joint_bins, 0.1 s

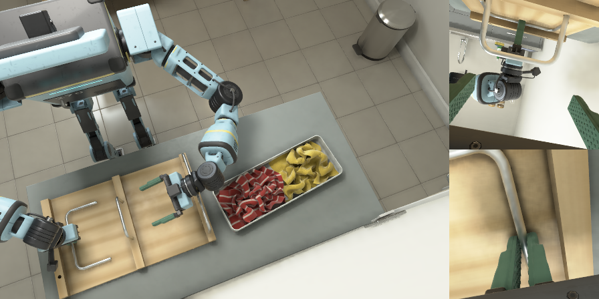R joints 127 30 -112 83 -78 76 -131, 577 -183 22, 0 0 -100, 2 -100 0, 9. L joints 90 42 -56 85 134 -58 115, 583 110 158, 6 -97 -24, 100 6 0, 108. Torso joints 411. Base. Camera 840 216 1205, -32 15 -94, 34 94 4

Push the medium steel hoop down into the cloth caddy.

129 128 129 127 129 130 127 1 128 128 128 128 128 128 128 250 128 128 128 128
